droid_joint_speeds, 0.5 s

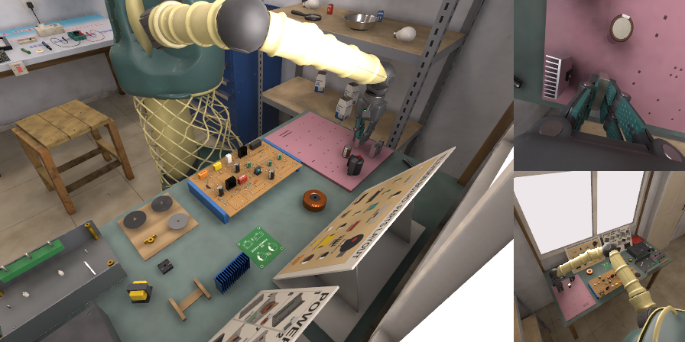R joints 109 42 52 91 105 66 -16, 820 -288 42, 0 0 -100, -84 54 0, 14. Torso joints 574. Base. Camera 644 -1177 629, -18 71 -68, 97 24 0

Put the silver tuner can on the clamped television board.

[0.13, 0.06, 0.01, 0.07, 0.04, 0.11, -0.01, 0.93, 0.000, 0.000, 0.000, 0.000]
